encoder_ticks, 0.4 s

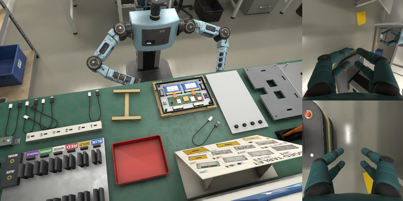R joints 62 50 -88 112 75 -61 61, 396 -98 443, 0 34 -94, 100 0 0, 40, tips 19 -28 131, 19 28 131, -19 28 131, -19 -28 131. L joints 27 78 -59 96 -48 55 -103, 390 270 455, 5 -76 -65, -2 -65 76, 13, tips 18 16 130, 19 -13 129, -19 -13 129, -19 13 129. Torso joints 329. Base. Camera 1098 -270 1631, -49 14 -86, 20 98 5
2748,2618,1042,3321,2903,1358,2738,40,19,-28,131,19,28,131,-19,28,131,-19,-28,131,2359,2931,1382,3145,1504,2677,874,13,18,16,130,19,-13,129,-19,-13,129,-19,13,129,329,0,0,2048

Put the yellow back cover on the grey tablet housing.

2748,2620,1046,3314,2909,1361,2724,40,19,-28,131,19,29,131,-19,28,131,-19,-28,131,2344,2789,1388,3048,1583,2722,813,14,18,16,131,19,-16,131,-19,-16,131,-19,16,131,330,0,0,2048
